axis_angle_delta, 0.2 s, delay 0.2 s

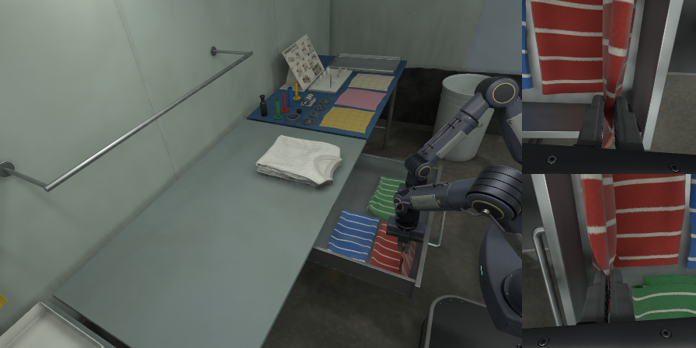R 415 -93 844, -8 0 -100, 100 -1 -8, 3. L 415 93 845, -9 0 -100, -100 2 9, 10. Base. Camera 426 899 1772, 43 -66 -61, -87 -47 -11

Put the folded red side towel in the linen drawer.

right position: 3.0 0.0 -1.8; rotation: 0.06 1.00 0.00 6.2; gripper: 0.0
left position: 3.0 0.1 -1.8; rotation: 0.05 1.00 -0.01 5.8; gripper: 0.6
